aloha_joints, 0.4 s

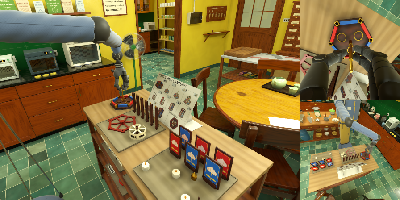R joints 84 4 -104 63 -75 1 131, 883 81 138, 0 -2 -100, 95 31 0, 16, tips 0 -20 177, 15 19 178, -15 18 178. Torso joints 894. Base. Camera 307 -1088 679, 52 72 -45, 80 -60 -5
[1.473, 0.075, -1.821, 1.092, -1.311, 0.011, 2.292, 0.10, 0.000, -0.020, 0.177, 0.015, 0.019, 0.178, -0.015, 0.018, 0.178, 0.894, 0.000, 0.000, 0.000]

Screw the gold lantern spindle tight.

[1.542, 0.044, -1.973, 1.100, -1.204, 0.133, 1.543, 0.10, 0.000, -0.019, 0.177, 0.015, 0.019, 0.178, -0.015, 0.018, 0.178, 0.895, 0.000, 0.000, 0.000]
